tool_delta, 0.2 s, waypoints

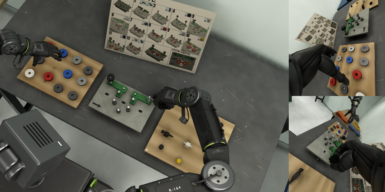R 166 1249 444, -3 100 0, -89 -2 45, 24, tips 13 21 104, 20 57 105, 6 58 105, -9 35 47, -18 35 43. L -282 1252 614, 0 100 0, -95 0 -30, 81, tips 13 10 103, 18 -89 104, 3 -90 105, -11 -90 102, -24 -88 86. Base. Camera 1396, 7 93 36, 100 -8 0

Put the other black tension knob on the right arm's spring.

R481547510500499489486t501513496i499494499m500493498r500500500l501499501 L501500501t500500500i500500500m500500500l500500500 B500500499
